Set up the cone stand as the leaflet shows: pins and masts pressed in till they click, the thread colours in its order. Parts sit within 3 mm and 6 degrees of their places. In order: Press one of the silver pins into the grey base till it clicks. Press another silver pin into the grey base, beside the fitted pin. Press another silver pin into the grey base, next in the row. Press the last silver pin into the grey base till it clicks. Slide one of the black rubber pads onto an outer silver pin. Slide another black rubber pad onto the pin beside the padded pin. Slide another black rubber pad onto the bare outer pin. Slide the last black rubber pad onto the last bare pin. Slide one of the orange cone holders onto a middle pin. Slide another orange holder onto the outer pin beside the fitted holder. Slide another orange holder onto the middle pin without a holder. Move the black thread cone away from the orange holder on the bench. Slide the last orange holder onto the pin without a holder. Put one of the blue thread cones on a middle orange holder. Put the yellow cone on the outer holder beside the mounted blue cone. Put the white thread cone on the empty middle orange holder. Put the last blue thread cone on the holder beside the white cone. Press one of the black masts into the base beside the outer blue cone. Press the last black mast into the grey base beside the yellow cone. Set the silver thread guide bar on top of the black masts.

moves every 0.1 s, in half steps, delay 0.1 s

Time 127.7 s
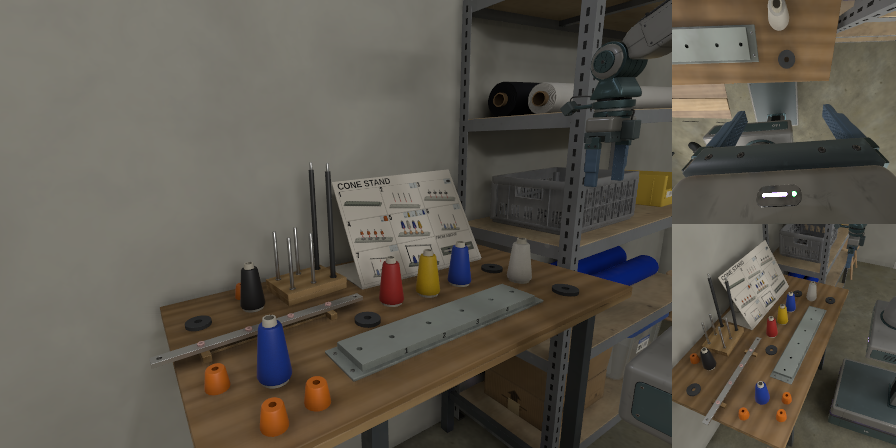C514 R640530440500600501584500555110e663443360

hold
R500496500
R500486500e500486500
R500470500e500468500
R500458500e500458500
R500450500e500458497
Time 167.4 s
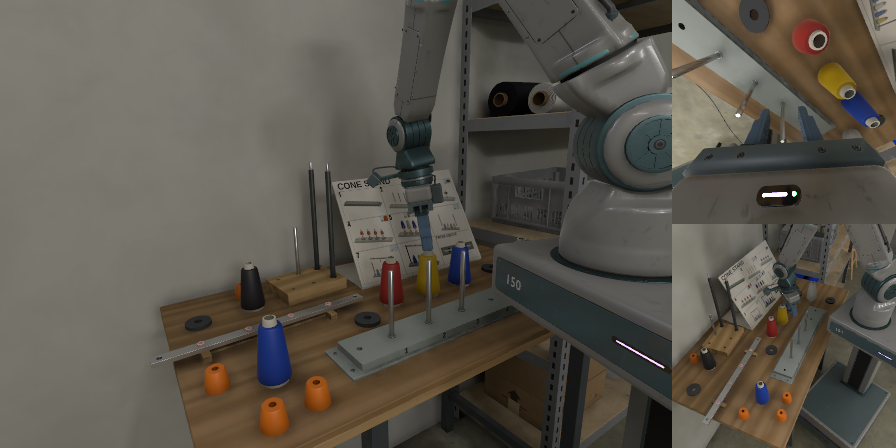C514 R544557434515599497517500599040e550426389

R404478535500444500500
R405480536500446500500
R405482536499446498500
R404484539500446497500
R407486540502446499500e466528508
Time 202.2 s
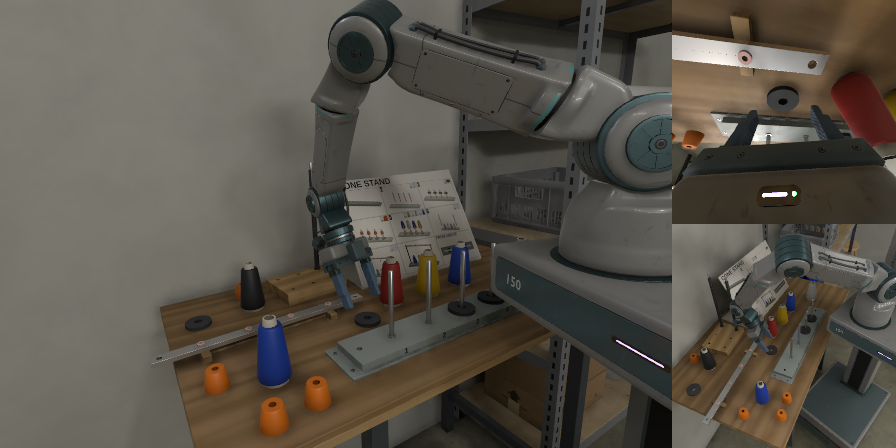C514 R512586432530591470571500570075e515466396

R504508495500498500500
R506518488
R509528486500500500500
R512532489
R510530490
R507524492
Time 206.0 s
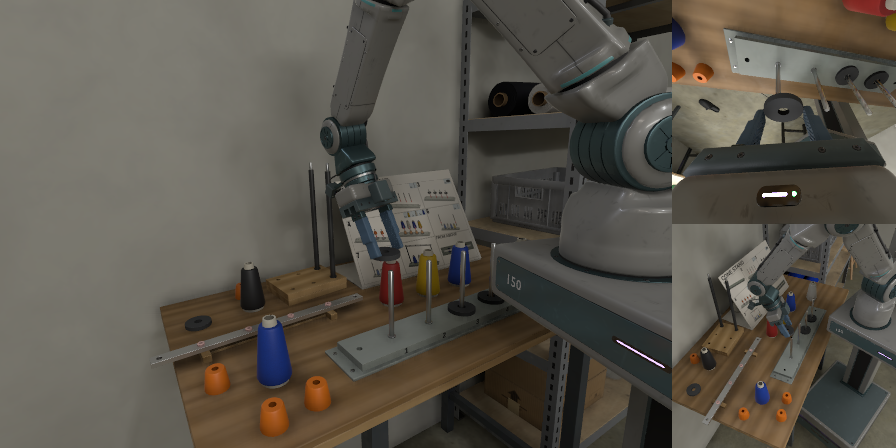C514 R523552407529591470571500570055e537433375

R505514484
hold
hold
hold
hold
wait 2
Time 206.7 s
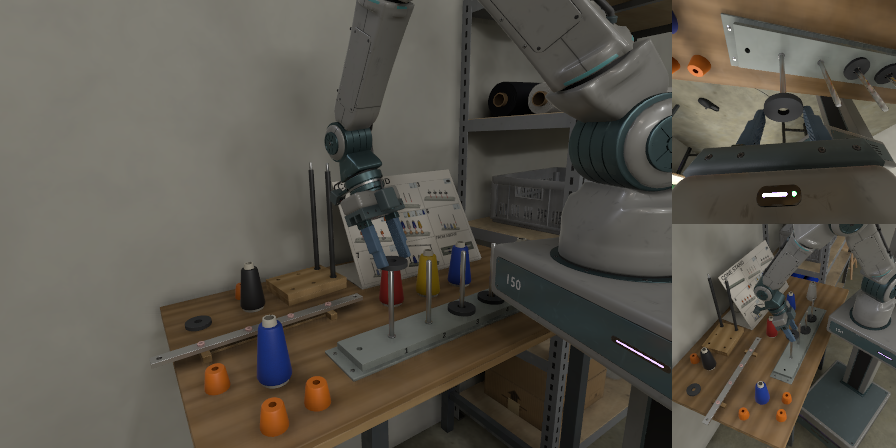C514 R525555403529591470571500570055e537433374

R500504503
R498510504e488510497
R496516505
R497522502
R501536502
R500552500
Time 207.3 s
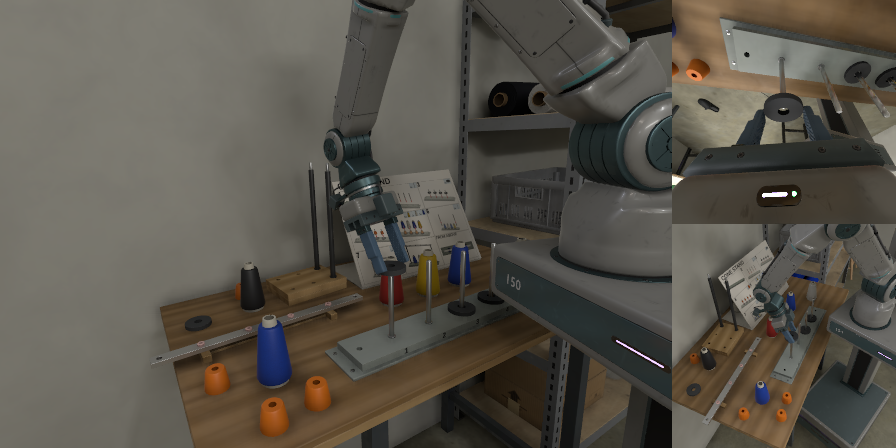C514 R524558403530591470571500570055e534436374

R500572500
R500584500
R501586502
R501580502
R500566500
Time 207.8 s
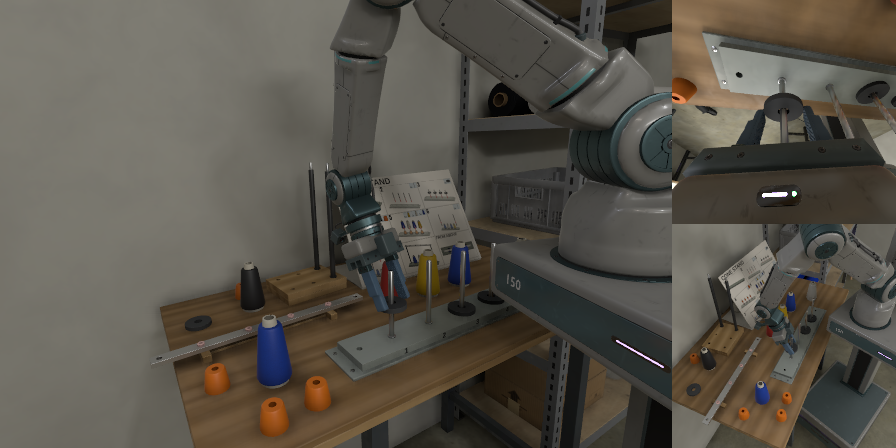C514 R524577404530590470571500571055e522449380

R500548500
R500528500
R500514500
R500506500
hold
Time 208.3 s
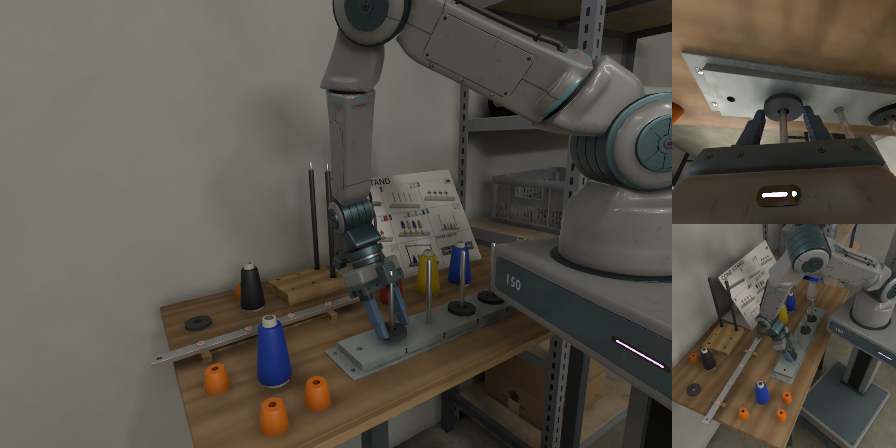C514 R524589404530591470571500570055e517457384

hold
R499500498
hold
R499502498
R500504500
R500506500
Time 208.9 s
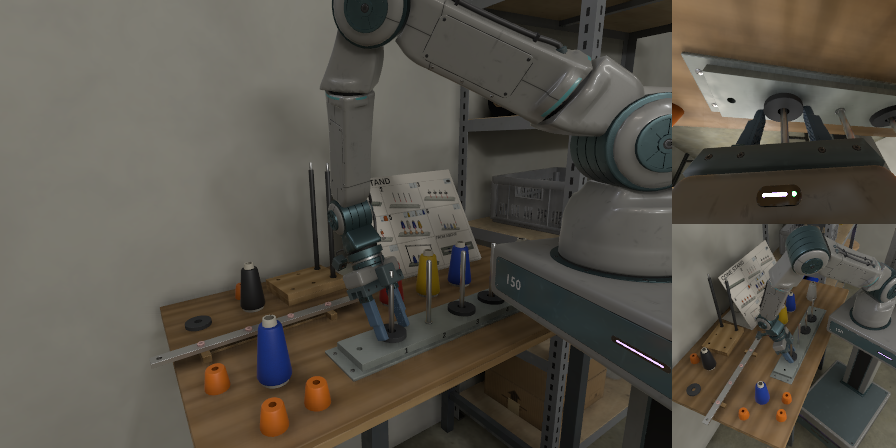C514 R524589403529591470571500570055e517458384

R500506500
R500504500
hold
hold
R500504500502500499521
hold
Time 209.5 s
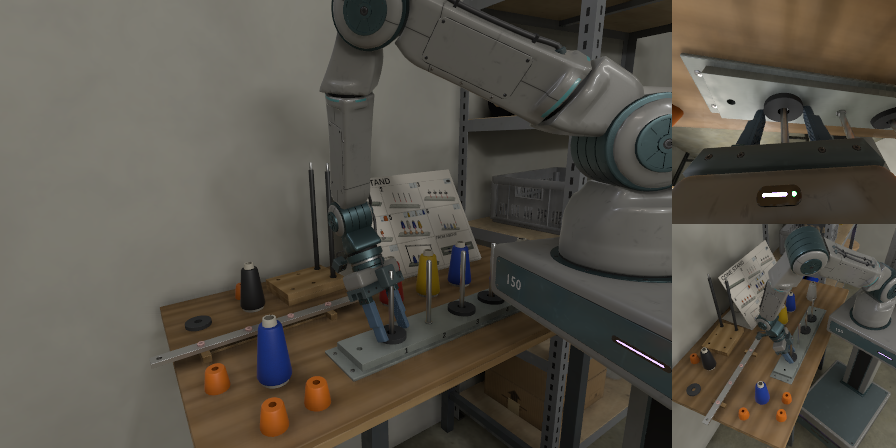C514 R524590403529591469571501571055e517458384

hold
hold
R500492503
R493478508
R478472511500506500500e507486490
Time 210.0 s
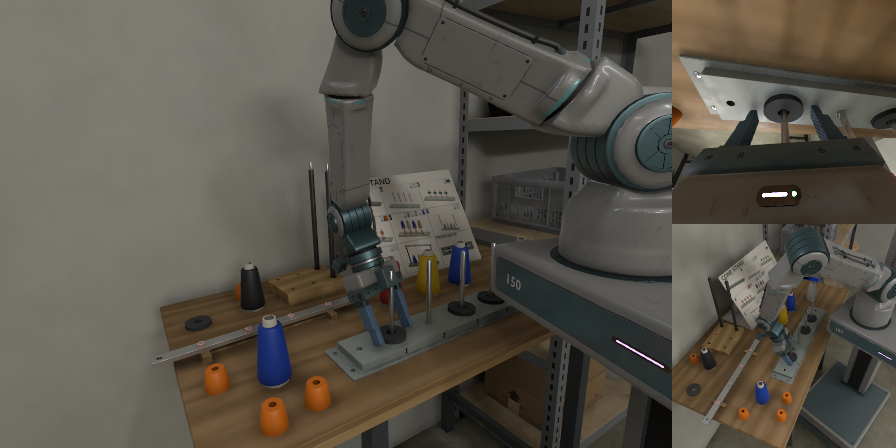C514 R524590404530591470571500570076e517458384

R459472516501518502500e502494493
R434478519501532502500
R411484524501546502500
R398490527502556499500
R395492526502560499500
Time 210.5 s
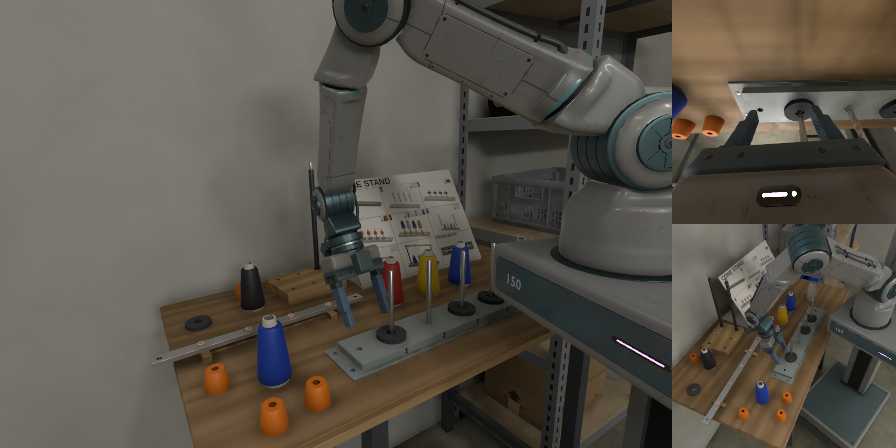C514 R510583408522591465585500553076e517457384

R396494525501560502500
R399494526502558503500
R402496526501558502500
R402496526503560500500
R405494526503560500500e487526500
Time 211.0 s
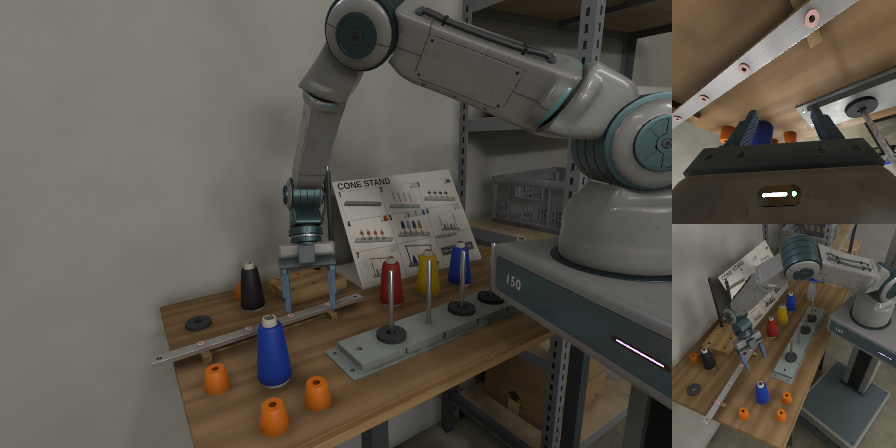C514 R482581415501592460600500501076e514464388

R406494525501560502500
R408496524501560502500
R410496527501560502500
R415496526501560502500
R416496525501560502500
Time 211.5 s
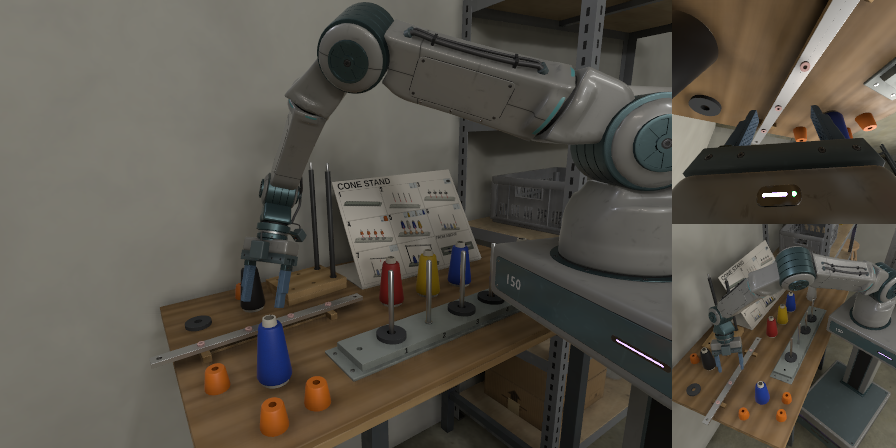C514 R457580422480592466585499448076e511471388

R419500526501560502500
R424504525501560502500
R429510526500558503500e485538484
R435516524500558503500
R442520523501558502500
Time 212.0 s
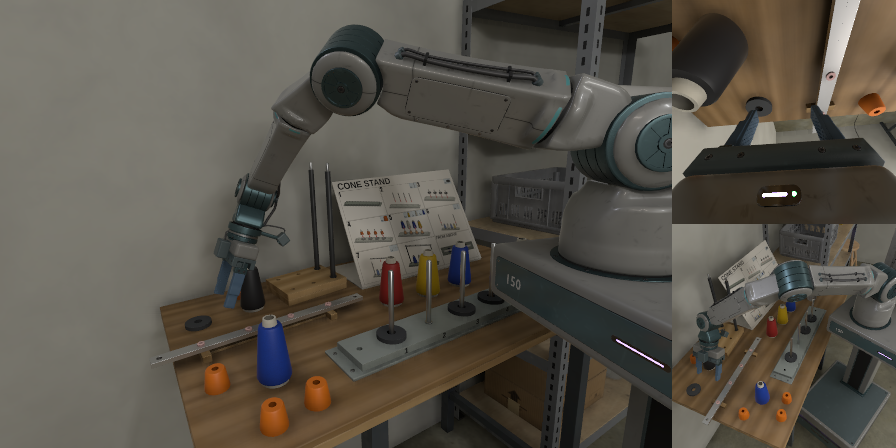C514 R436580429464591481546499411076e508479385

R450522523502556503500
R462522519502546503500
R475518514501532502500
R484510509501518502500
R494504502501508502500
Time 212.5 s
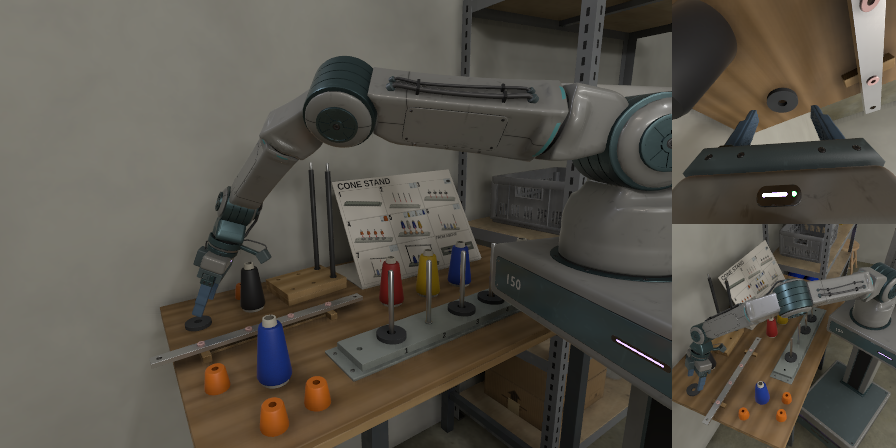C514 R424585434458591498503499400076e505489382

hold
hold
hold
hold
R494508499
R487518500
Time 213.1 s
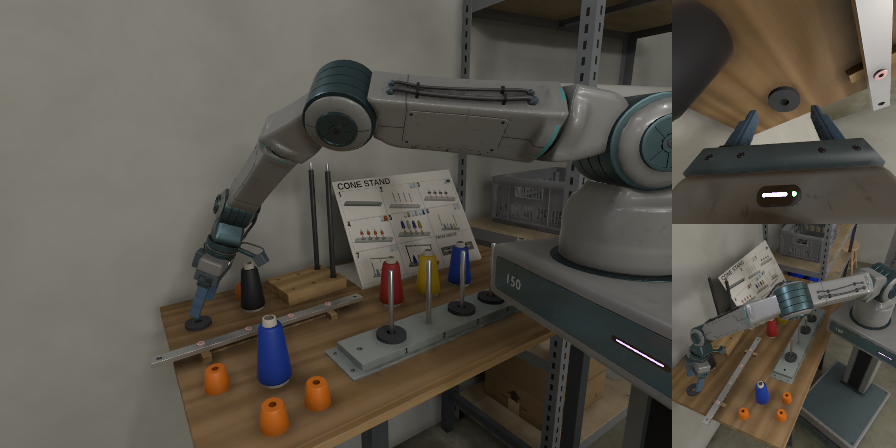C514 R424585434458591500499500400076e504490381

R484530499
R483534500
R486532501
R490524500
R496512501
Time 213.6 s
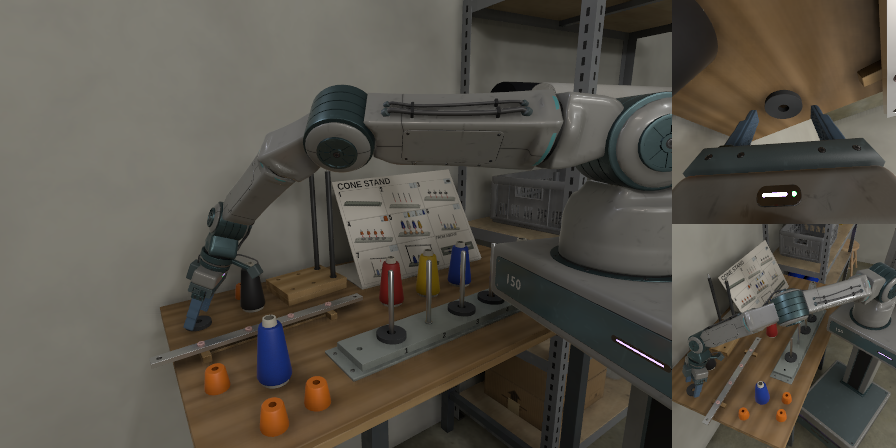C514 R420593434458591500500500400076e504498384

hold
hold
R499500498500500500460
R499500498500500500460
R500500500500500500460
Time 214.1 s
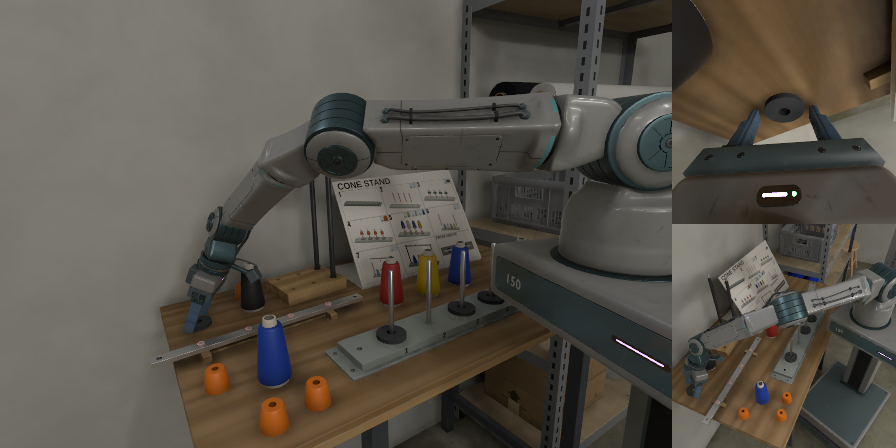C514 R419594434458591500499500400055e504500385

R501500502500500500490
R500496500500500500490
R500486500500500500490
R503472498500498500500
R518462494500492500500
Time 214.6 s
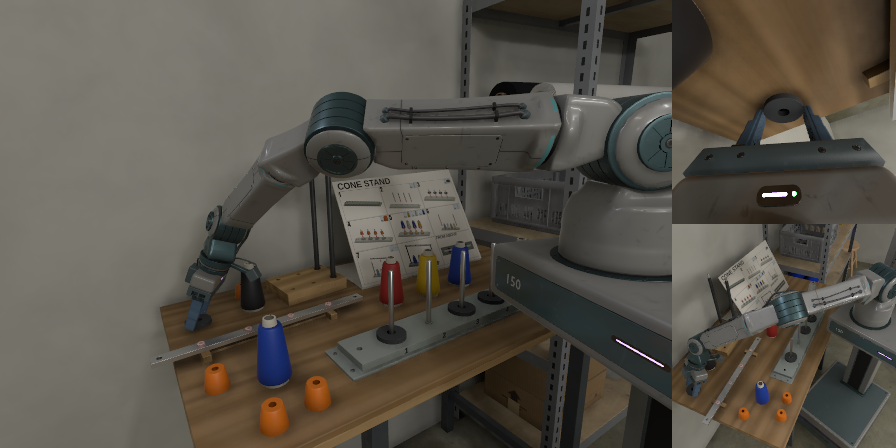C514 R419593434458591500499500400054e504499384

R531458492500488500500e504448482
R534464492499486498500e506454485
R530476493499488498500e506462495
R516488495
hold
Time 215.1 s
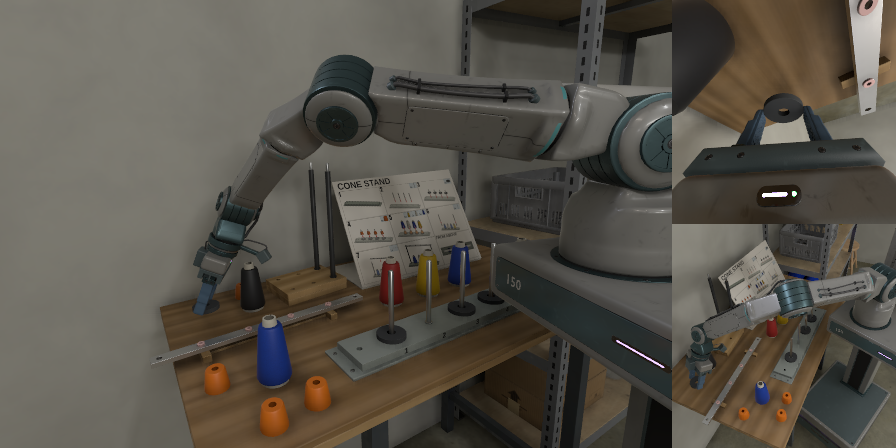C514 R426584432458591496509500400054e505487382

hold
R500500500
R503498500500498500500
R510492497500494500500
R525482494500490500500
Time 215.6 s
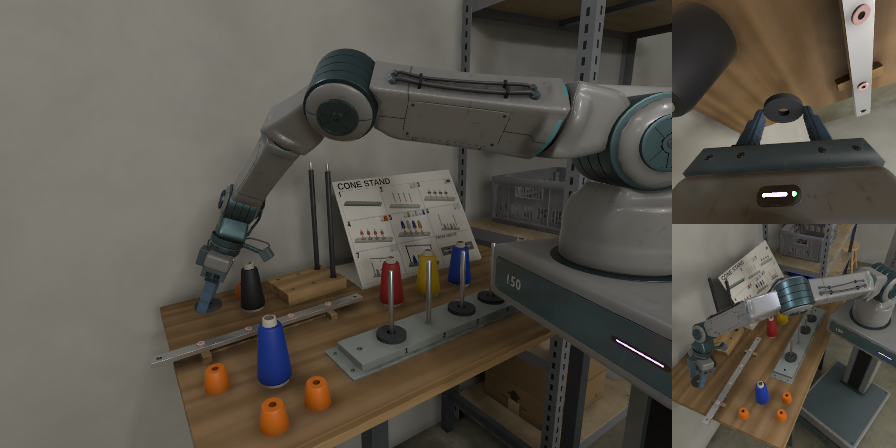C514 R427584432458591495510500401054e505486382

R550466487502480499500
R573454480500472497500
R589448478499466498500
R594448479499462498500e533420498
R599448478499458496500
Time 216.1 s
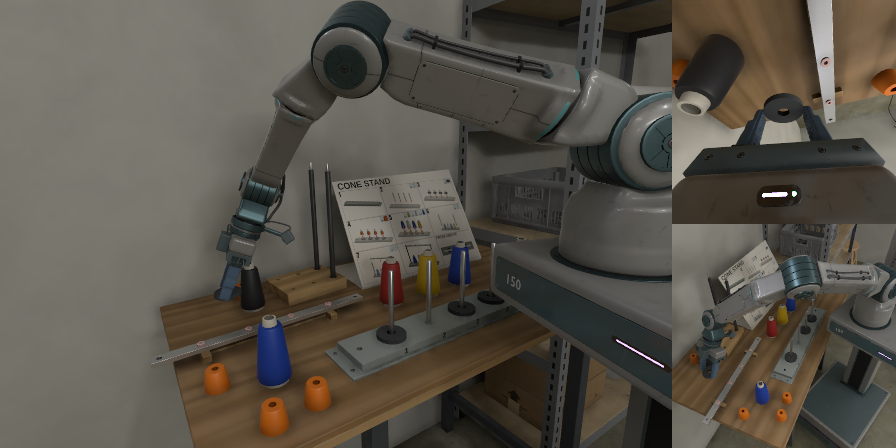C514 R441574428460591488530500405054e510470381

R602452479499458496500
R604456482499458498500
R608460484499456498500
R608464484500454497500
R609466486500454497500e538452504
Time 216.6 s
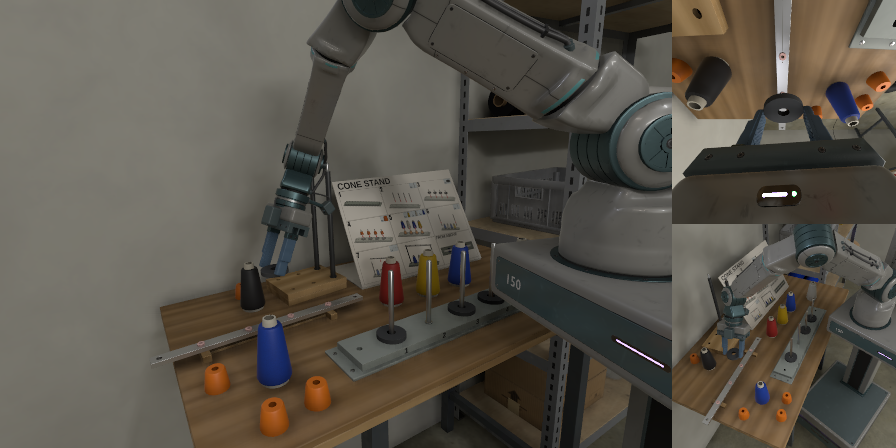C514 R469562423469592475564500423054e521451381

R610468487499454498500e539456506
R612472486499454498500e542458509
R613472488499454498500e542460509
R613472488499454498500
R613472488499452498500
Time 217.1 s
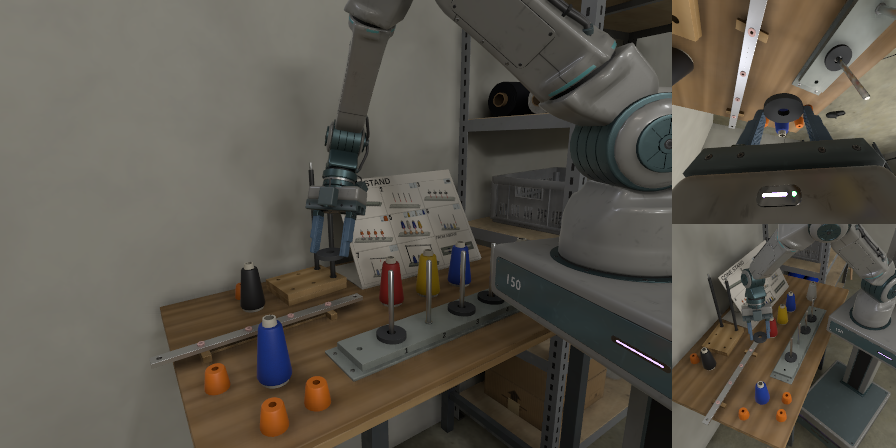C514 R498554419482592465590500456054e533438383

R612474486497450500500
R614482485497450500500
R613492488497450500500
R604508489496452498500
R591522492498456497500
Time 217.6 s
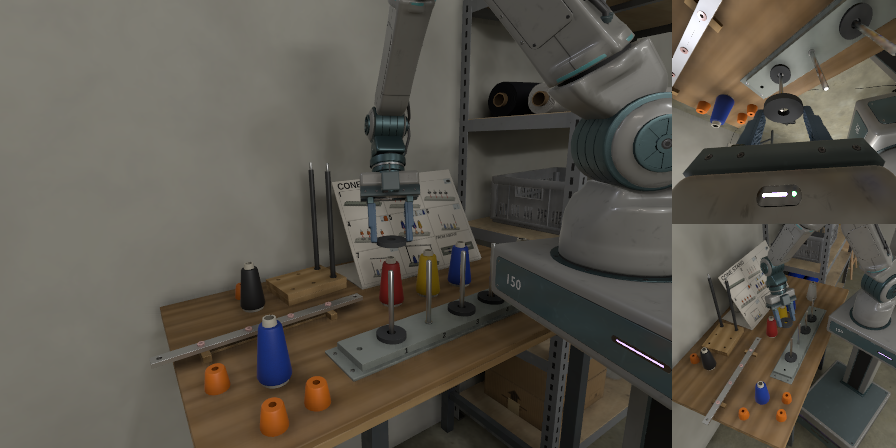C514 R528549415499591459600501500054e545428385

R566528495499468498500
R542524499499480498500
R520514500
R506506501500496500500
hold
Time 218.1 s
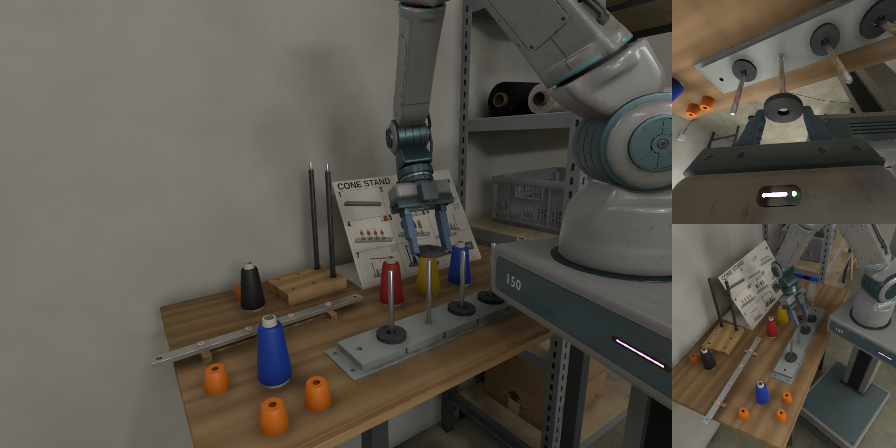C514 R544554414511591459597500525054e545429389

hold
hold
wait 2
R498504501
R498510501
R498516501
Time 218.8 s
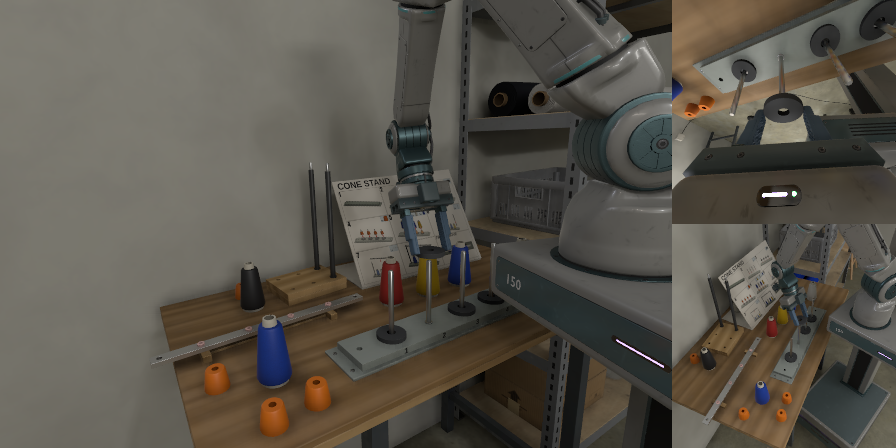C514 R544555414511591459597500526054e544429389

R498522501e479518506
R500538500
R499554498
R500570500
R501582502
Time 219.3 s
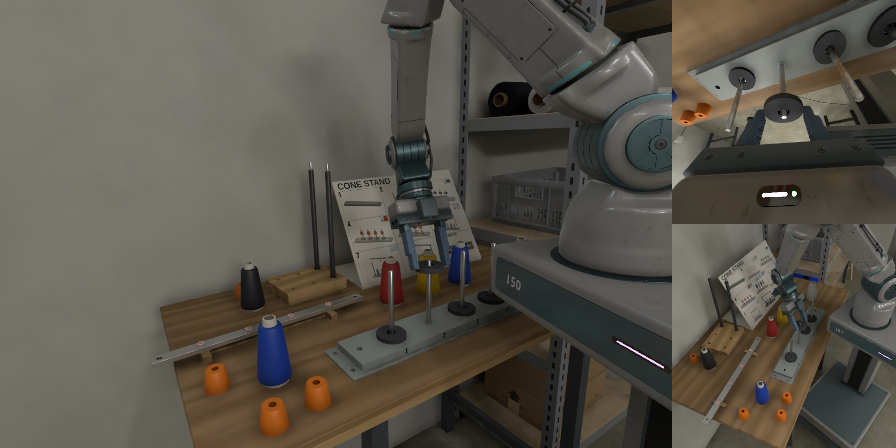C514 R543564414511591459597500526054e538436393

R500586500
R500582500
R500566500
R500548500
R500528500
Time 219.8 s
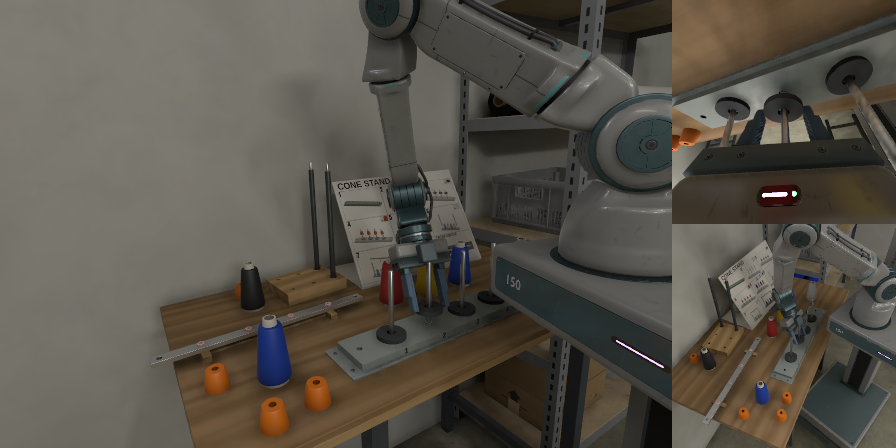C514 R543585414511590459597500526054e527452404

R500514500
hold
hold
R500500500
hold
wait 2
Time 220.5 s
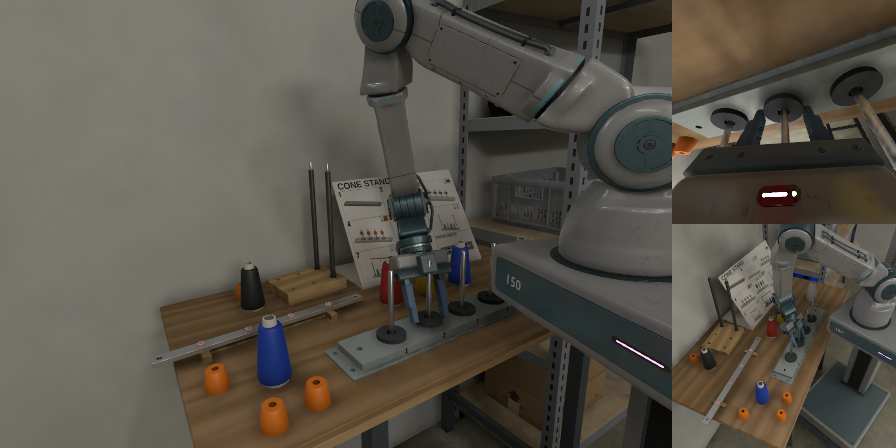C514 R543589414511591459597500526054e526455407

hold
R503500500
R503502500
R500504500
R500506500
R500506500
R500504500
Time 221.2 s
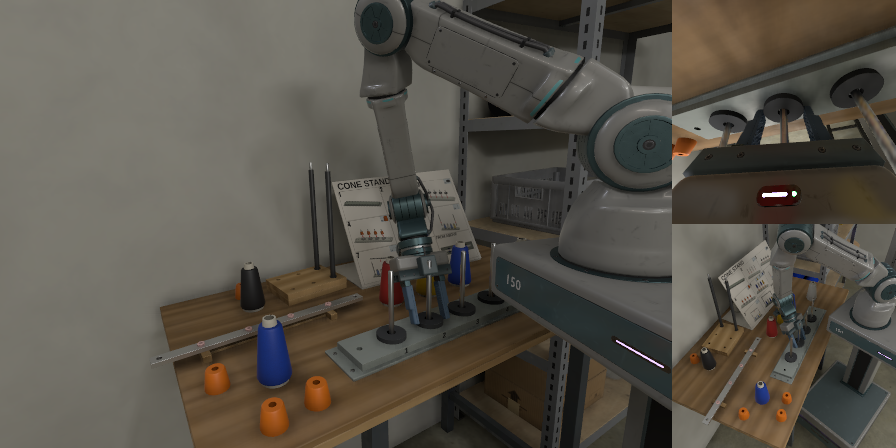C514 R543590414511591459597500526054e526456407

hold
hold
R500502500500500500521
hold
hold
hold
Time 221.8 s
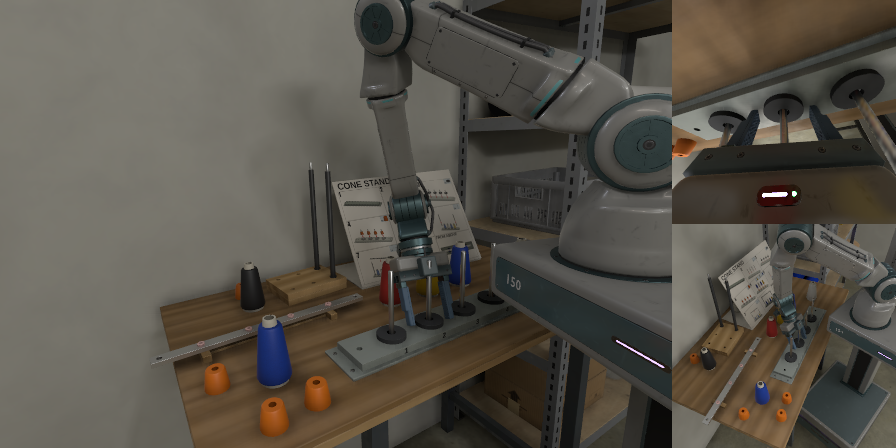C514 R543591414511591459597500526075e526456408

R500492503
R497480510
R486470518
R469468526
R447472530497500500500e489500476
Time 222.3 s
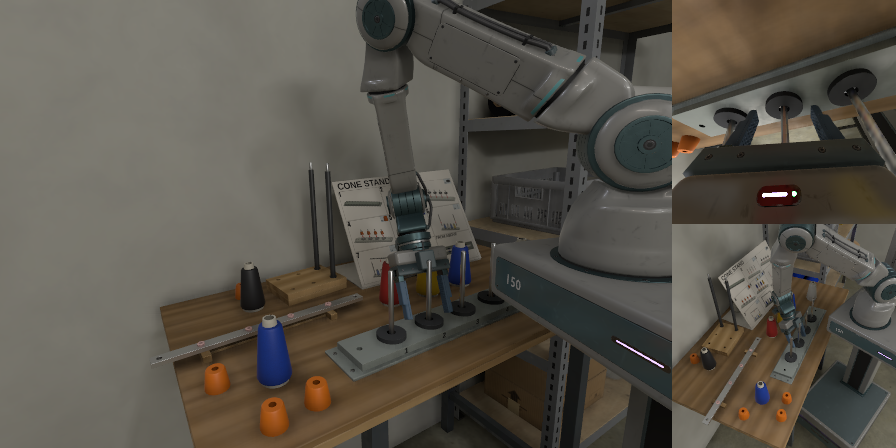C514 R542587416510591459597500526075e527453406

R418478531496500498500e479514476
R397486522496500498500e475520476
R389492508494500499500e473526478
R387496490494500499486
R390498473494500499500
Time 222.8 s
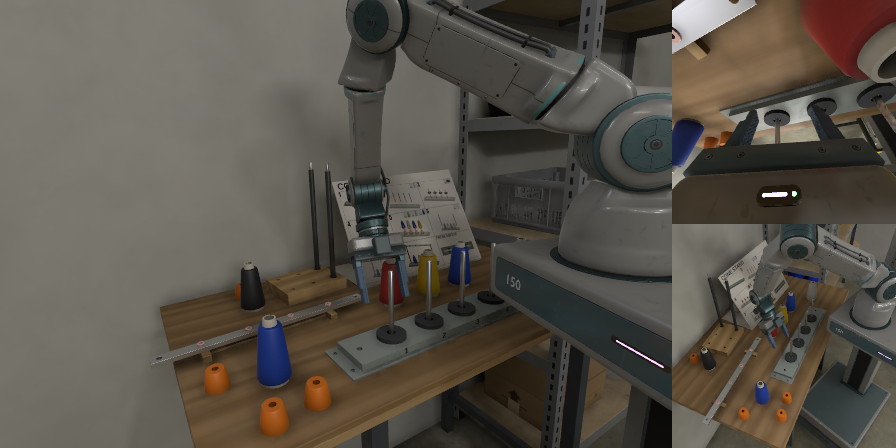C514 R520581423512589456597500526075e522457400

R392498459
R394500452497502500500
R396502448497502500500
R398502447497500500500
R398500447
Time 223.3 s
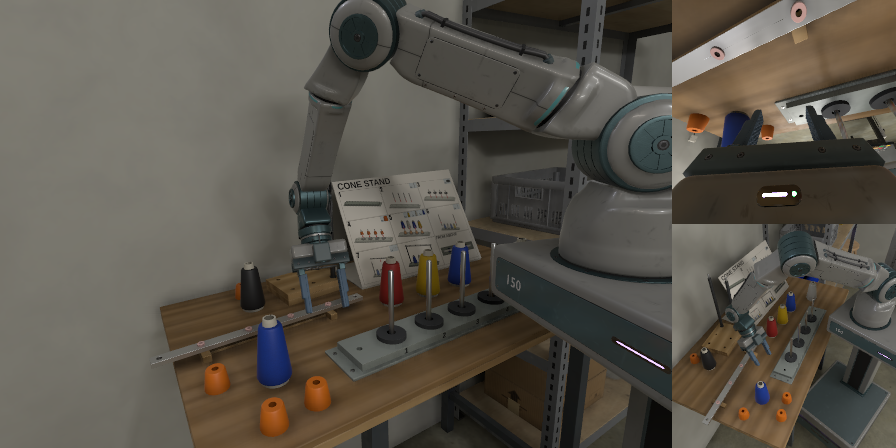C514 R491581412513587453597500525061e515464391

R398500444498500501500e475538466
R400502443
R400504440
R406506441
R414506442
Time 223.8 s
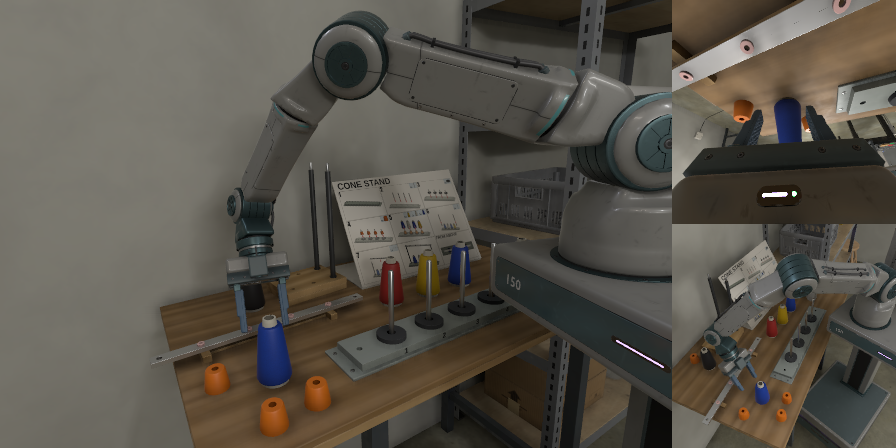C514 R463581397513587452597499526061e509475383

R430506450
R452506463498500501500
R473504480
R490502493
hold
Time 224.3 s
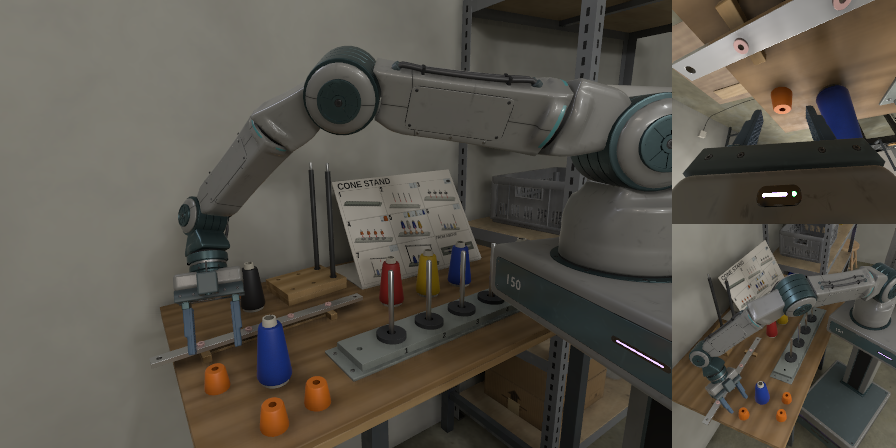C514 R447583385513587452597500526061e505485380

hold
hold
hold
R502506496
R503514490
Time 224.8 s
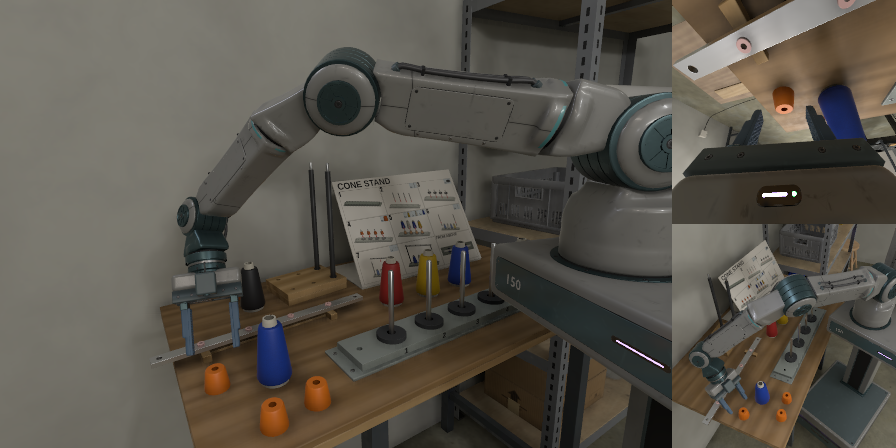C514 R446583385513587452597500526061e505485380

R504522485
R504528482
R506534481
R506534481
R505526486
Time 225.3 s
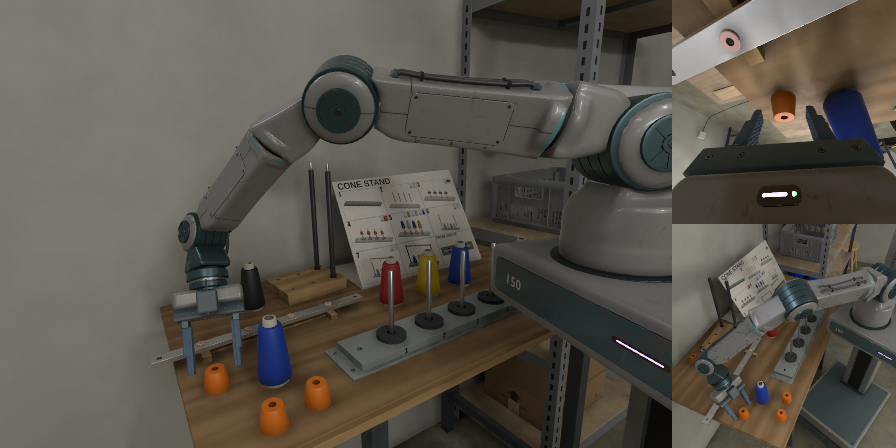C514 R448590381513587452597500526061e505488378

R503516490
R502508496
hold
hold
R500500500500500500460
R500500500500500500460
